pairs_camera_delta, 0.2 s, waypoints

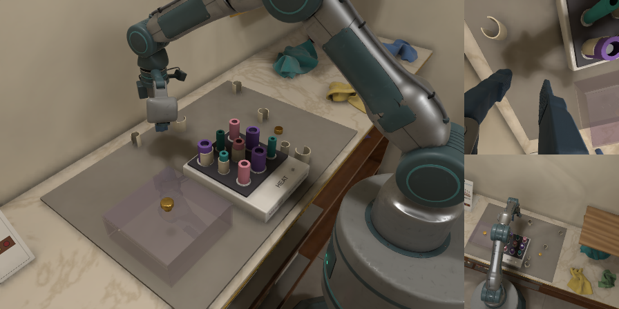R -192 -78 1000, -1 77 64, 32 61 -72, 53. Camera 727, 1 -76 -65

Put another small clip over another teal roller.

position x=-48 y=-5 z=+36 rotation rx=+0.5 ry=-3.2 rz=-2.8
